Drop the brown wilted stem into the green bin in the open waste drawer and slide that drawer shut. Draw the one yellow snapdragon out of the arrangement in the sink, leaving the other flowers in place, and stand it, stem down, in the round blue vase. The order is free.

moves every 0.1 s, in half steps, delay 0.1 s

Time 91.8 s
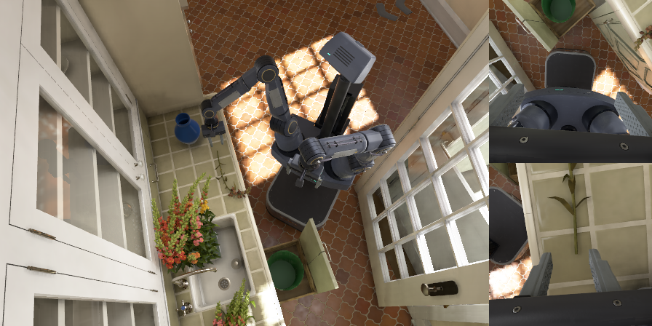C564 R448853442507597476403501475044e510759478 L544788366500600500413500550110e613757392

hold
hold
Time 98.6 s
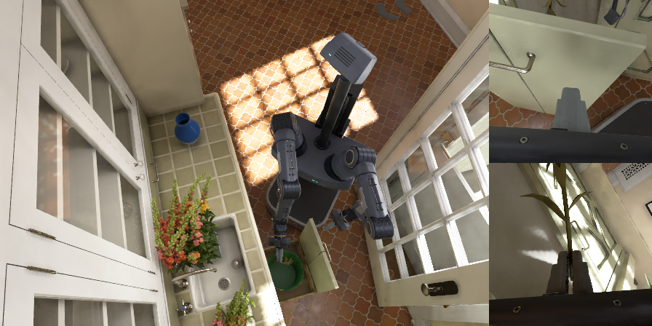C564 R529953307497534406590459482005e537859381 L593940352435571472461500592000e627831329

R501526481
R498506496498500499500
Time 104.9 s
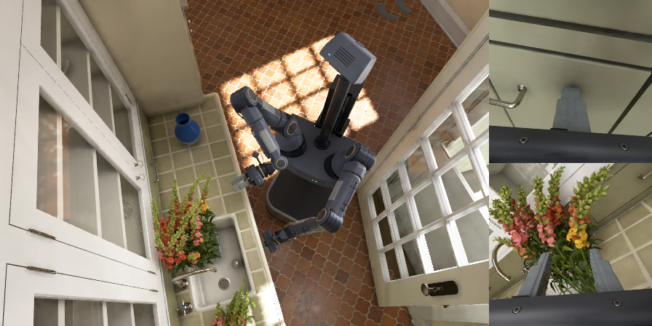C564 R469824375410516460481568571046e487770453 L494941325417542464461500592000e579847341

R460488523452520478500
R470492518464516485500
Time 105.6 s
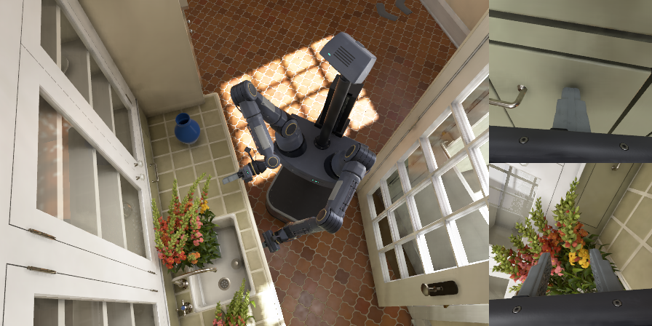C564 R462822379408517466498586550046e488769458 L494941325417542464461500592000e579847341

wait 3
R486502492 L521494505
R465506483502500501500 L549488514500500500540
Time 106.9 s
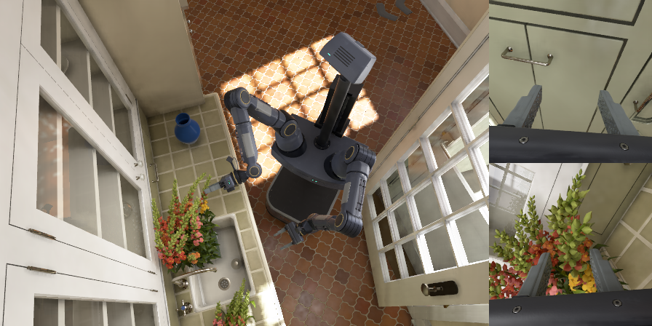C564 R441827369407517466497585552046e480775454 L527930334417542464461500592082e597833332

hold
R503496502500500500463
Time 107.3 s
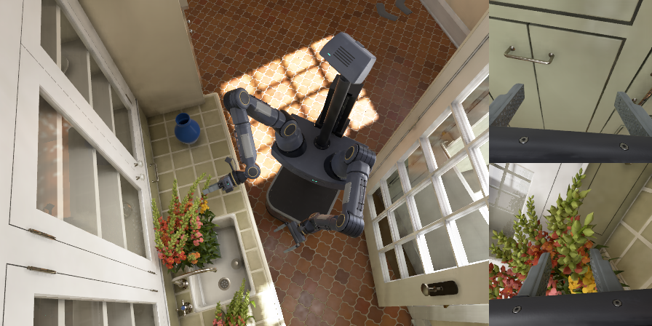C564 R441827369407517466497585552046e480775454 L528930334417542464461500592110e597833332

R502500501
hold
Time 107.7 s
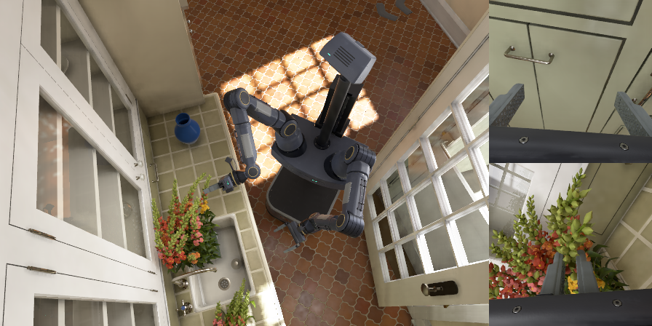C564 R441827369407518466497585553012e480775454 L528930334417542464461500592110e597833332

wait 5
L503498500
hold
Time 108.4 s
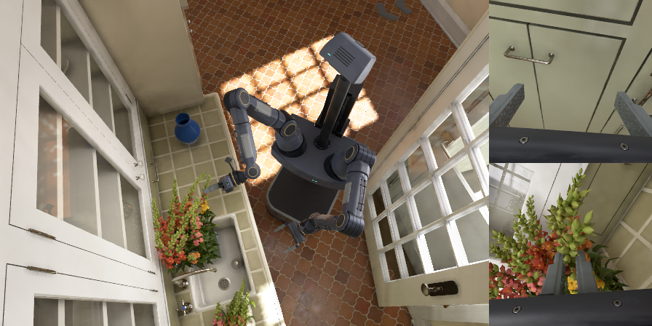C564 R441827369407518466497585553012e480775454 L528930334417542464461500592110e597833332

hold
hold
R502474501e505494511
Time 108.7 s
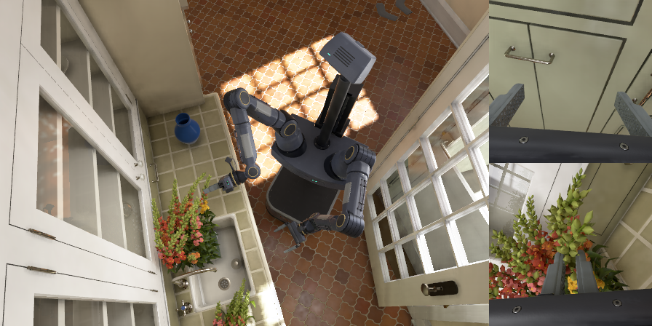C564 R441827369407518466497585553012e480775454 L528930333417542464461500592110e597833332

R502448501e515484520
R503432502e525476527
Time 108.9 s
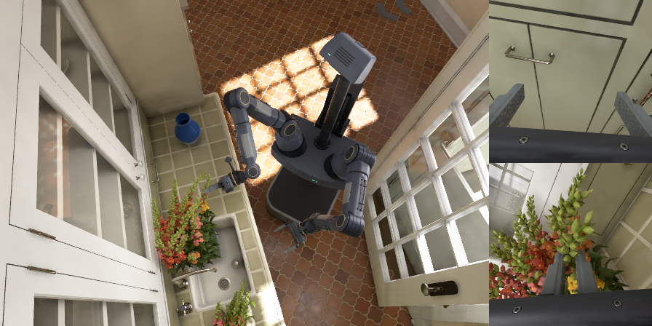C564 R441825369408518466497585553012e481774455 L528930333417542464461500592110e597833332

R503424502e531476526
R509420504
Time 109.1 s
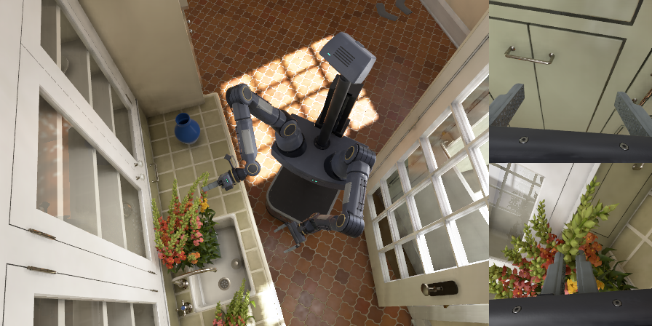C564 R441816369408518466497585553012e486770460 L528930333417542464461500592110e597833332

R517412507496500502500
R529406508
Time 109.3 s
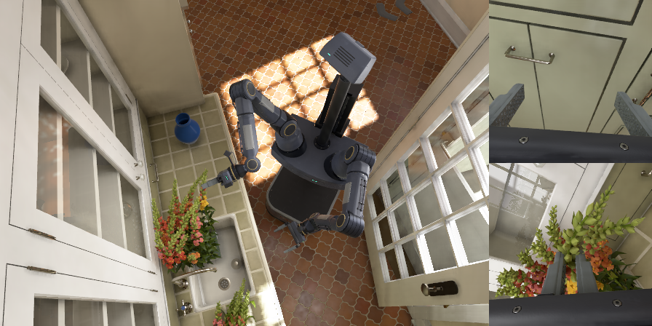C564 R441809370408518466497585553011e488769461 L528930333417542464461500592110e597833332

R536400511
R541400511
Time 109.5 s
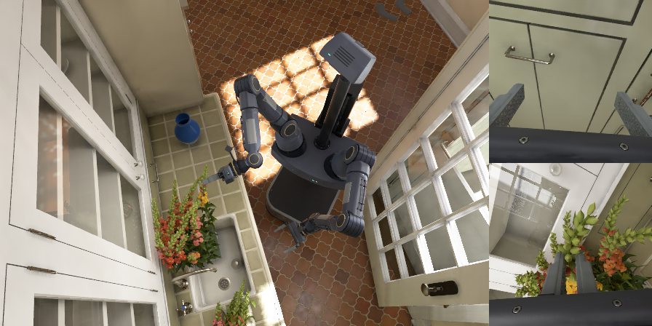C564 R445796371407517466497585552011e496764467 L528930333417542464461500592110e597833332

R539402515
R537400524
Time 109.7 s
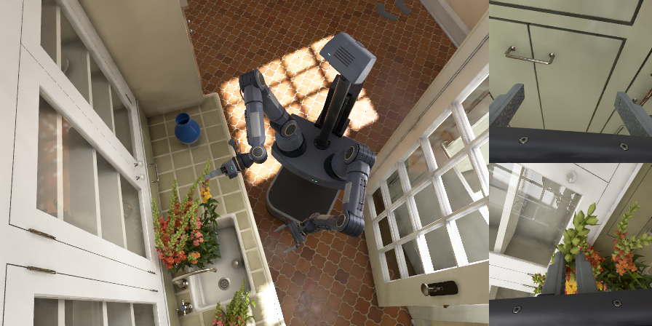C564 R448789372407517466497586552011e498763468 L528930333417542464461500592110e597833332

R535406534500502500500
R532408549
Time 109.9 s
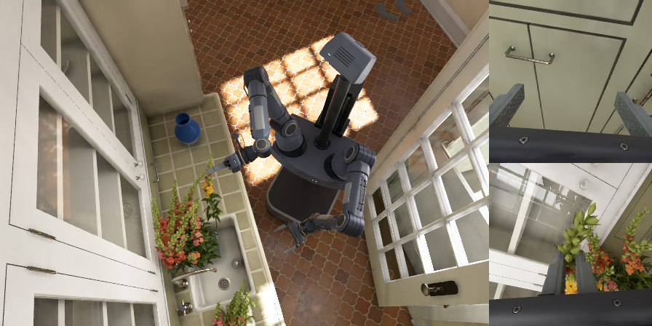C564 R452778374407517466497586552011e503761472 L528930333417542464461500592110e597833332

R527416563500504500500
R523422575
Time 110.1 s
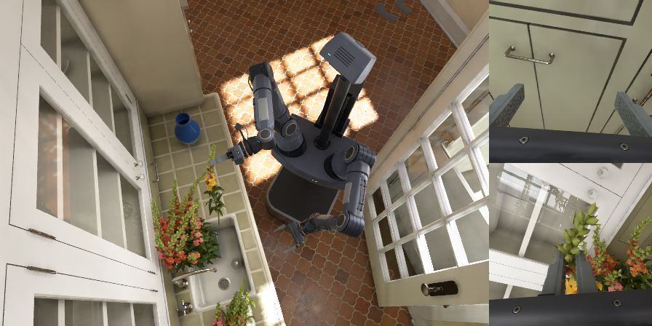C564 R456768378407517467497585552011e508759477 L528930333417542464461500592110e597833332

R519430581499504502500e583494556
R513436587499508502500e581500552
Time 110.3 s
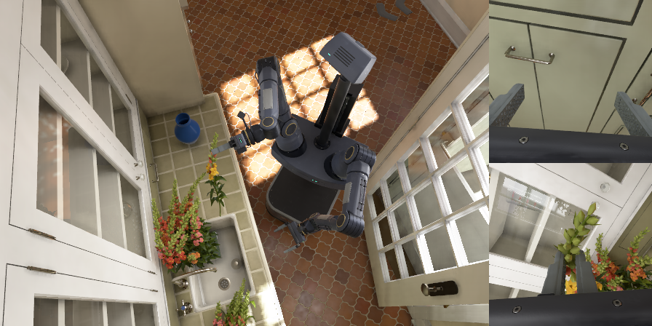C564 R459757389407517468498585552011e522758486 L528930333417542464461500592110e597833332

R510442587500508500500
R506446592500508500500
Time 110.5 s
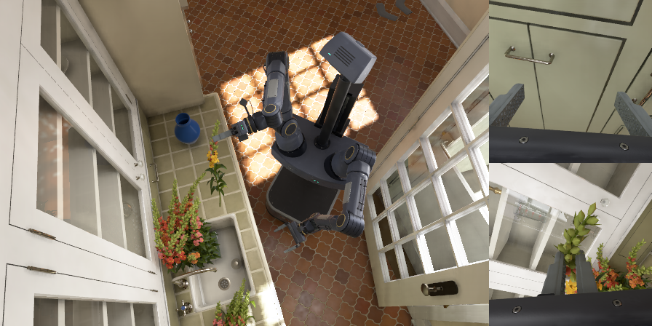C564 R460752396406517471499586552011e526758489 L528930333417542464461500592110e597833332

R502450602500510500500
R497460603500512500500
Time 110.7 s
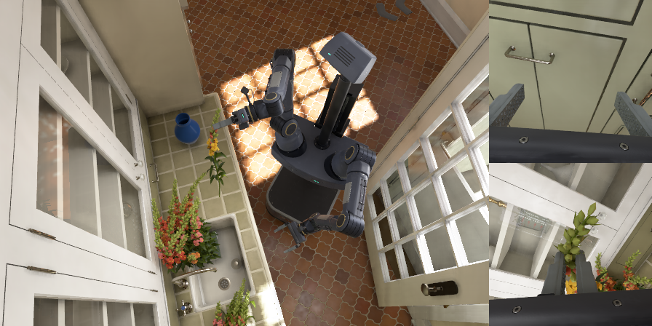C564 R460746406405517473500586552011e533760495 L528930333417542464461500592110e597833332

R491464604499512502500
R489466602499512502500
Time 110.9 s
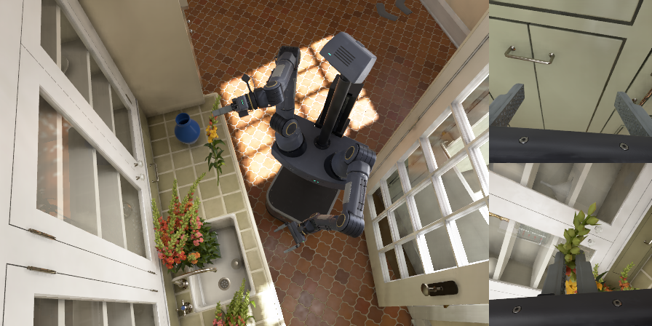C564 R460742417404517477503585552011e538762499 L528930333417542464461500592110e597833332

R487468606498514499500
R483470608498514499500e529518525
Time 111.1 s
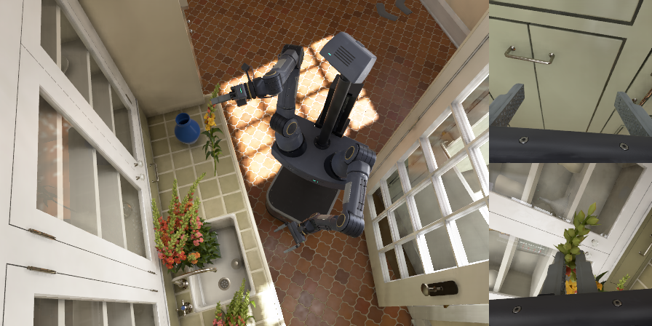C564 R458737431403516482505586551011e543766505 L528930333417542464461500592110e597833332

R479474603499514502500
R474476607499516502500
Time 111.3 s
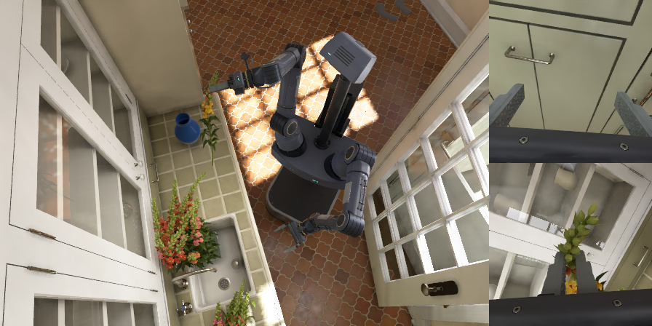C564 R456734443402517487508586550011e546768508 L528930333417542464461500592110e597833332

R469480603499516502500
R462482603499516502500
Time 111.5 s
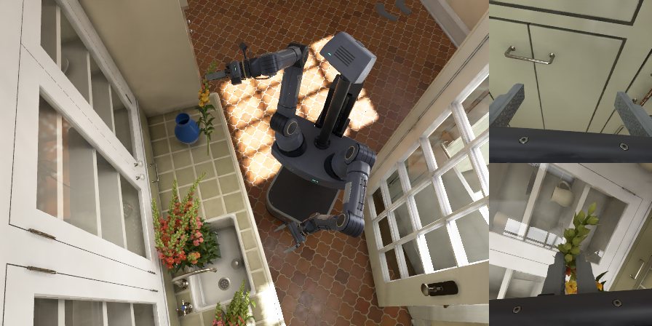C564 R452732454402516493511586550011e547769510 L528930333417542464461500592110e597833332

R457484600500516500500
R452490596500518500500
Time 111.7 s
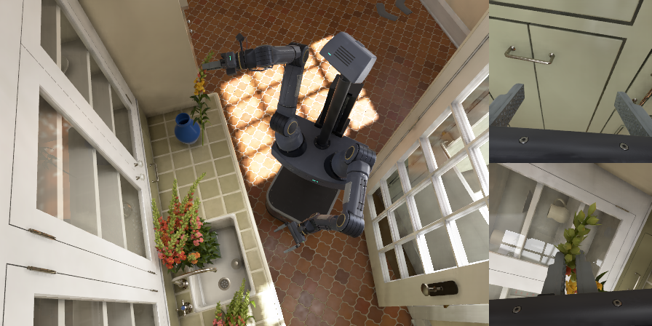C564 R448730466401516499513586549011e547770511 L528930333417542464461500592110e597833332

R449492591499518502500e496496495
R457494575499514502500e495496494
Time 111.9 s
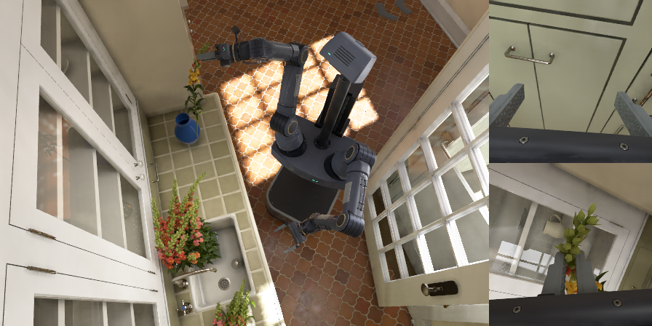C564 R443730473401516504516586548011e547770511 L528930333417542464461500592110e597833332

R468496556499510502500e492496494
R484498530499506502500
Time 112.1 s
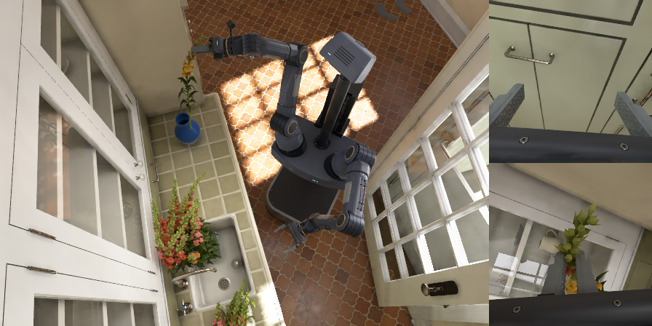C564 R437729483402516510519587547011e545769510 L528930333417542464461500592110e597833332

R496498512
hold
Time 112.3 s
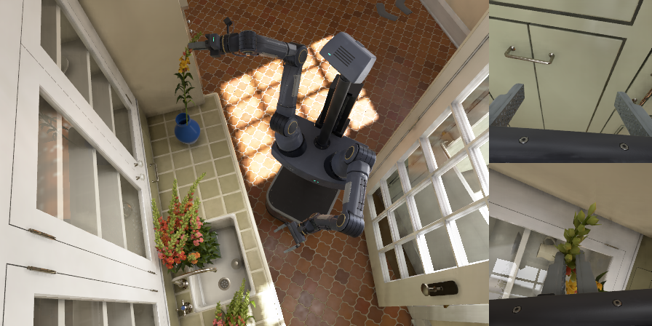C564 R436729486402516511519587546011e545769510 L528930333417542464461500592110e597833332

hold
hold
hold
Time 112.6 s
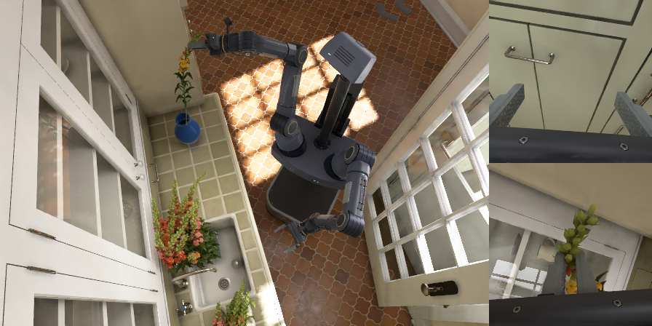C564 R436729486402515512519587546011e545769510 L528930333417542464461500592110e597833332

R491502520
R479504541
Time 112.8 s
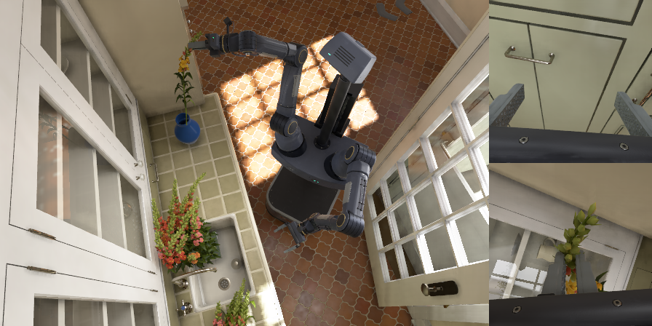C564 R435729487402515512519587546011e545769511 L528930333417542464461500592110e597833332

R469508561
R466516566
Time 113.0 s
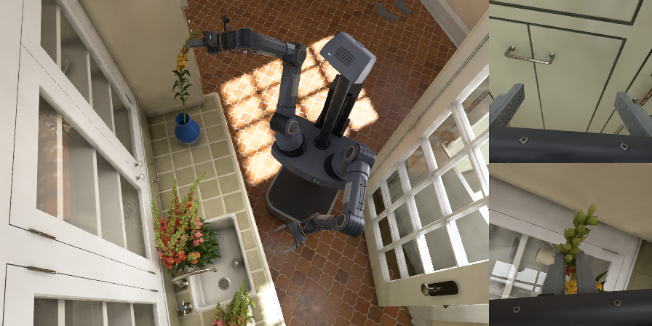C564 R431730493402515512519587546011e544770512 L528930333417542464461500592110e597833332

R474536550
R489554529
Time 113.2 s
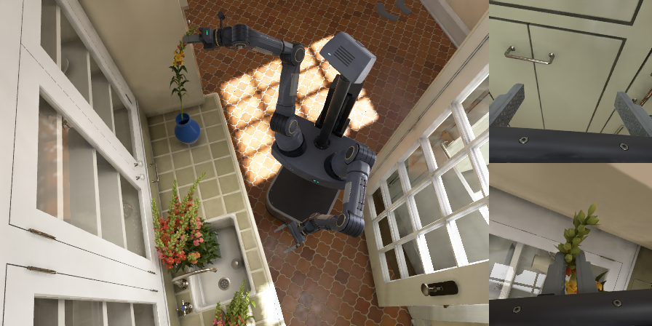C564 R427734499402515511519587546011e543772515 L528930334417542464461500592110e597833332

R498566513497500500500
R503574507e538516512
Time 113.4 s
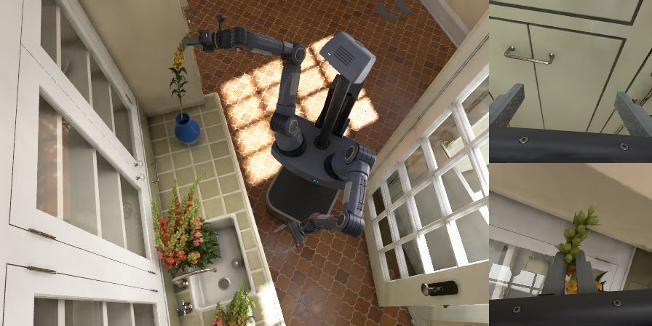C564 R427739501402515511519587546011e544773516 L528930333417542464461500592110e597833332

R504580505496500502500
R507586505
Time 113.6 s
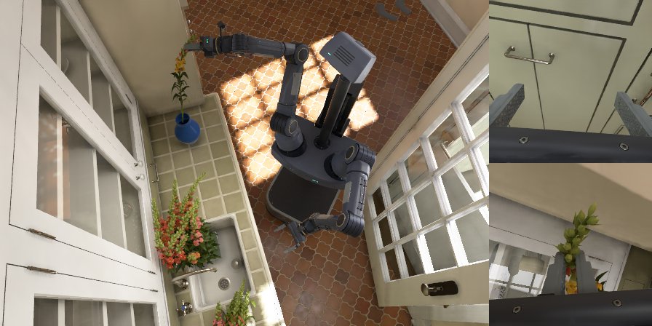C564 R427750501402515511518588544011e551776518 L528930333417542464461500592110e597833332

R505586503496500502500
R505588503495500504500
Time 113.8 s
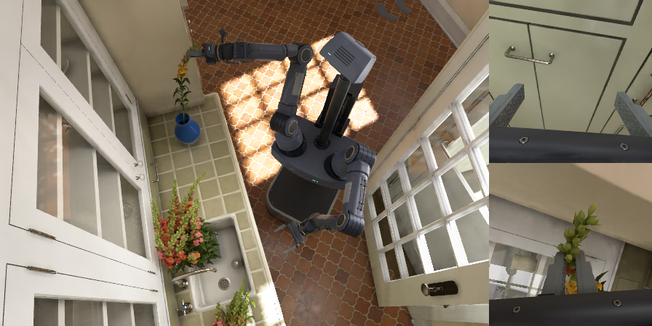C564 R427758501402514511518588544011e553777518 L528930333417542464461500592110e597833332

R504586505496500502500
R505584506496500502500
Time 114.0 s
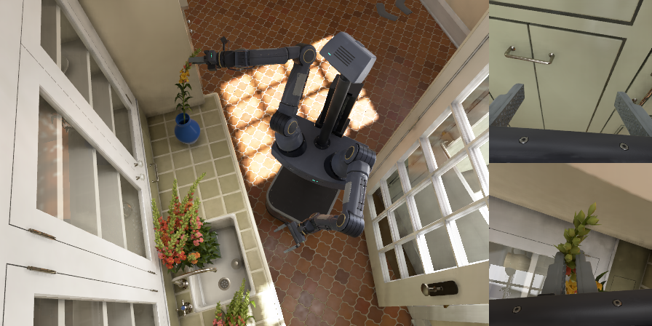C564 R427767502401513511516589542011e557778518 L528930333417542464461500592110e597833332

R505576503496500502500
R503566502496500502500
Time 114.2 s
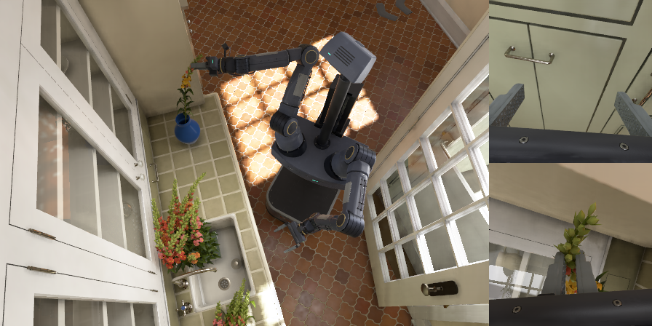C564 R428778502401512511515590541011e561778516 L528930333417542464461500592110e597833332

R503552502
R503538502497500500500
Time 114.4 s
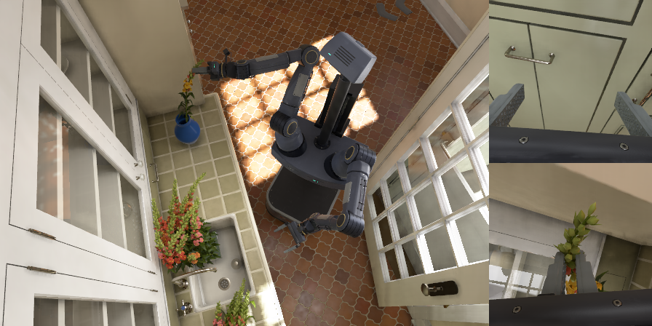C564 R428785502401511510514591540011e561779517 L528930333417542464461500592110e597833332

R502522504
hold
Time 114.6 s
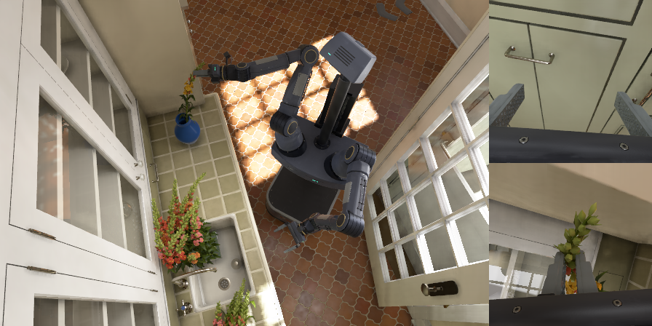C564 R428787502401511510514591539011e561781519 L528930334417542464461500592110e597833332

hold
hold
R503498500500500500540
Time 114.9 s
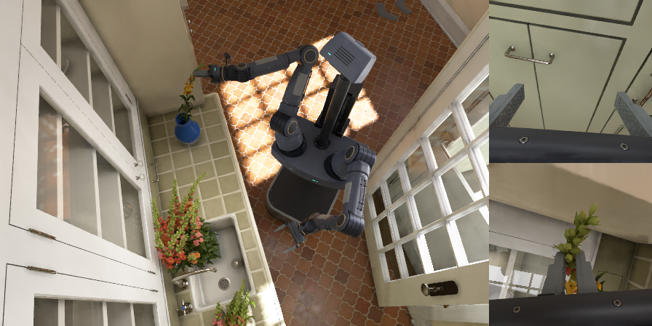C564 R428787502401511510514591539011e561781519 L528930333417542464461500592110e597833332

R503498500500500500540
R502498501500500500540
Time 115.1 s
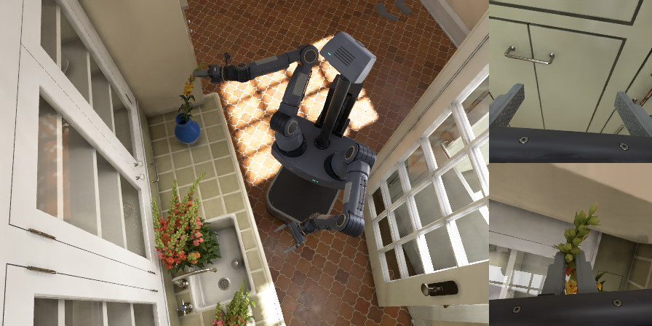C564 R428787502401511510514591539011e561781519 L528930333417542464461500592110e597833332

R502500501500500500540
R502500501500500500540
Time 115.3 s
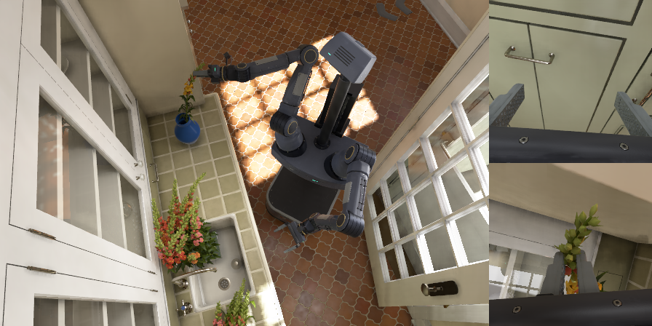C564 R428787502401511510515591539028e561781519 L528930333417542464461500592110e597833332

R503498502500500500540
R503498502500500500540
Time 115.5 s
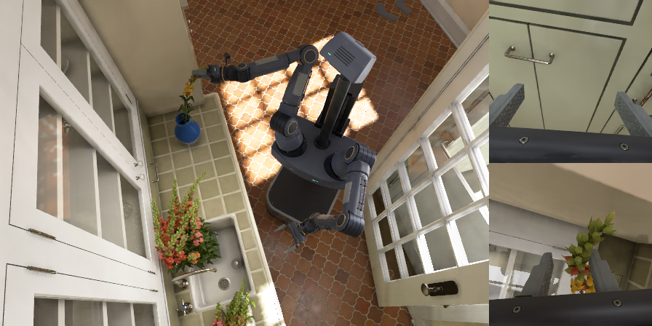C564 R428787502401511510515591539053e561781519 L528930333417542464461500592110e597833332

R502498501500500500537
hold
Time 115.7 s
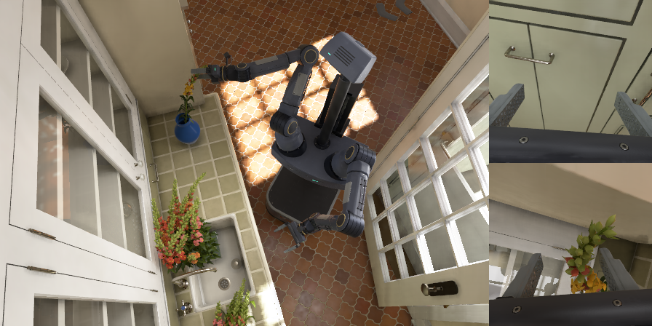C564 R428787502401511510515591539083e561781519 L528930333417542464461500592110e597833332

hold
hold
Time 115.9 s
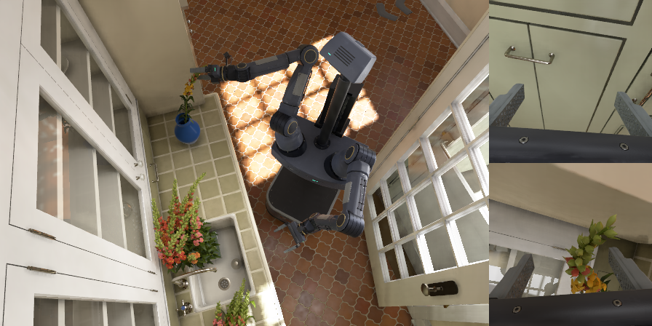C564 R428787502401511510515591539090e561781519 L528930333417542464461500592110e597833332

hold
Re496510512
Re492522526
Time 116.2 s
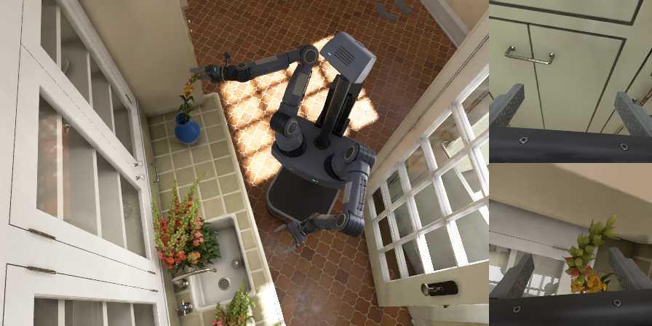C564 R428787502401511510515591539090e560781520 L528930333417542464461500592110e597833332

Re488528531
R509500501500500500520e493528527
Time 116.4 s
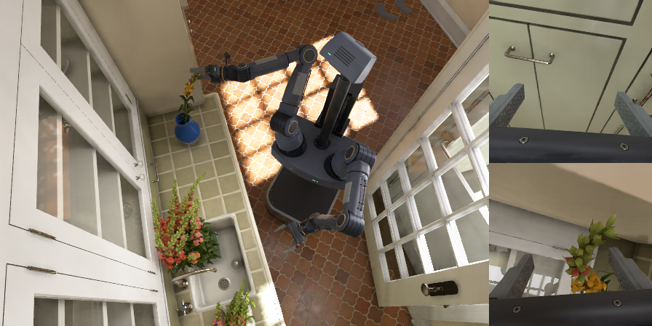C564 R428787502401511510515591539090e559784523 L528930333417542464461500592110e597833332

R528500498e517524514
R549500496
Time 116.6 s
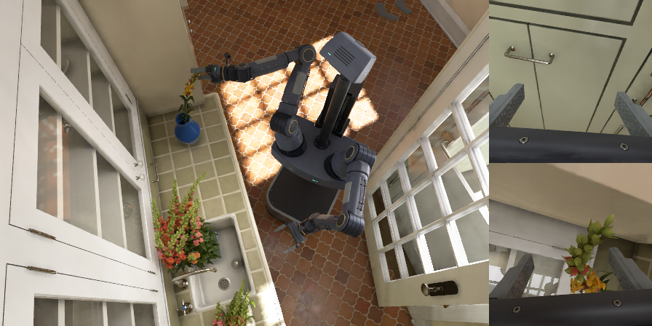C564 R430788502401512510515591539090e561787525 L528930334417542464461500592110e597833332

R569500495
R582498491
